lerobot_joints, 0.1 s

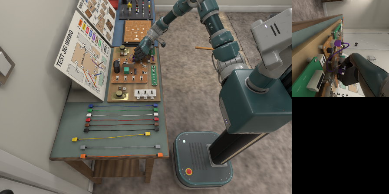R joints -32 129 -31 90 -126 -67 164, 493 -428 817, 78 13 -61, -3 98 17, 1, tips 12 38 123, 15 63 125, 7 45 62, -10 42 57, -22 41 51. Torso joints 510. Base. Camera 455 369 1550, -3 -57 -82, -100 3 1
{"j1.pos": -31.8, "j2.pos": 129.1, "j3.pos": -31.3, "j4.pos": 90.3, "j5.pos": -126.3, "j6.pos": -66.9, "j7.pos": 163.9, "grip.pos": 1, "thumb_x.pos": 12.1, "thumb_y.pos": 38.2, "thumb_z.pos": 123.0, "index_x.pos": 15.2, "index_y.pos": 62.9, "index_z.pos": 125.3, "middle_x.pos": 6.8, "middle_y.pos": 45.3, "middle_z.pos": 62.5, "ring_x.pos": -9.9, "ring_y.pos": 42.3, "ring_z.pos": 56.6, "little_x.pos": -21.7, "little_y.pos": 41.1, "little_z.pos": 51.3, "t1.pos": 510.0, "forward.pos": 0.0, "left.pos": 0.0, "turn_left.pos": 0.0}

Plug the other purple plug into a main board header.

{"j1.pos": -32.1, "j2.pos": 129.0, "j3.pos": -31.2, "j4.pos": 90.2, "j5.pos": -126.4, "j6.pos": -66.8, "j7.pos": 164.0, "grip.pos": 0, "thumb_x.pos": 17.1, "thumb_y.pos": 58.4, "thumb_z.pos": 114.9, "index_x.pos": 18.9, "index_y.pos": 41.2, "index_z.pos": 117.2, "middle_x.pos": 6.8, "middle_y.pos": 45.3, "middle_z.pos": 62.4, "ring_x.pos": -10.1, "ring_y.pos": 41.6, "ring_z.pos": 56.8, "little_x.pos": -21.0, "little_y.pos": 40.3, "little_z.pos": 52.0, "t1.pos": 509.8, "forward.pos": 0.0, "left.pos": 0.2, "turn_left.pos": 0.0}
